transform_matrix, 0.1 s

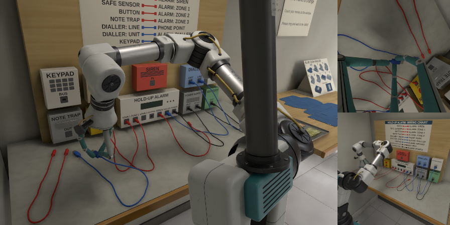R 514 104 86, 34 -4 -94, 93 -9 34, 17, tips 0 -19 167, 12 3 201, -10 8 201. Base. Camera -79 362 495, 68 -63 -39, -66 -75 5
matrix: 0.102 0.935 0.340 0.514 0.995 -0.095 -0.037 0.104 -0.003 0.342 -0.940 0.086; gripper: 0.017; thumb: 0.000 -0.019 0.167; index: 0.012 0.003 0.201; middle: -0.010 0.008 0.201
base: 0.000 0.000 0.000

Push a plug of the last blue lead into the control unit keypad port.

matrix: 0.133 0.932 0.338 0.513 0.991 -0.125 -0.047 0.046 -0.001 0.341 -0.940 0.092; gripper: 0.002; index: -0.001 0.002 0.197; middle: 0.003 0.005 0.197
